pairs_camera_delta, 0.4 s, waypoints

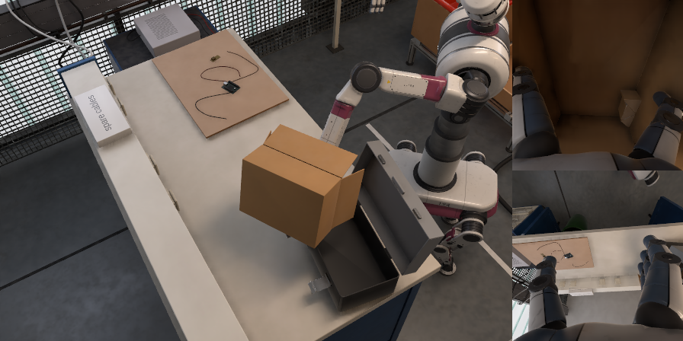R 420 -658 1969, -21 71 67, 48 67 -56, 126, tips 0 -75 145, 23 74 147, 0 74 147, -23 74 147. L 105 67 1642, -55 46 -69, -6 81 58, 126, tips 0 91 131, 23 -95 136, 0 -95 136, -23 -95 136. Camera 2525, -7 -61 -79

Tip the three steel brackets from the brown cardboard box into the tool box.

R: position x=+0 y=+0 z=+0 index index_x=+0 index_y=+0 index_z=+0 | L: position x=+6 y=-10 z=+4 rotation rx=-5.6 ry=-2.0 rz=+2.7 thumb thumb_x=+0 thumb_y=+33 thumb_z=-36 index index_x=+0 index_y=-17 index_z=-21 middle middle_x=+0 middle_y=-18 middle_z=-23 ring ring_x=+0 ring_y=-18 ring_z=-21
